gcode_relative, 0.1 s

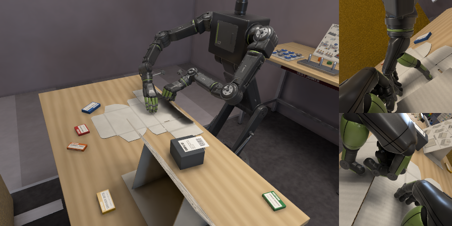R 514 -78 17, 3 0 -100, 18 98 1, 79, tips 13 0 125, 21 94 125, 5 94 125, -12 95 122, -28 96 106. L 448 -45 52, 40 0 -91, -91 0 -40, 7, tips 17 -15 107, 20 -31 83, 6 -44 74, -10 -40 67, -21 -39 60. Base. Camera 1045 998 729, -44 -72 -53, -87 50 3

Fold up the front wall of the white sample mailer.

T1 G91 G1 X0.0 Y0.0 Z0.0 A0.0 B0.0 C0.0 S78.4
T2 G91 G1 X-1.2 Y1.4 Z9.4 A0.5 B0.7 C-2.1 S6.9
